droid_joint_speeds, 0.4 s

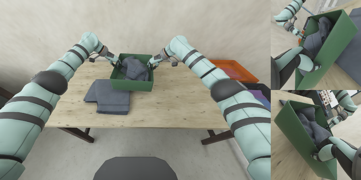R joints 79 37 -42 60 113 -84 -36, 667 -114 945, 25 -3 -97, 10 100 0, 0, tips 13 36 104, 18 45 105, 4 46 104. L joints 86 32 -44 37 126 -92 -58, 690 131 945, 26 -2 -96, 10 100 0, 0, tips 13 -34 104, 18 -43 106, 3 -44 106. Torso joints 202. Base. Head 0 40. Camera 171 0 1321, 64 0 -77, 0 -100 0

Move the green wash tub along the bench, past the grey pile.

[0.00, -0.01, 0.00, -0.01, 0.00, 0.00, -0.01, 1.00, 0.000, 0.000, 0.000, 0.000, 0.000, 0.000, 0.000, 0.000, 0.000, 0.00, 0.00, 0.00, -0.01, 0.00, 0.00, 0.00, 1.00, 0.000, 0.000, 0.000, 0.000, 0.000, 0.000, 0.000, 0.000, 0.000, 0.000, 0.004, 0.023, 0.000, 0.00, 0.00]
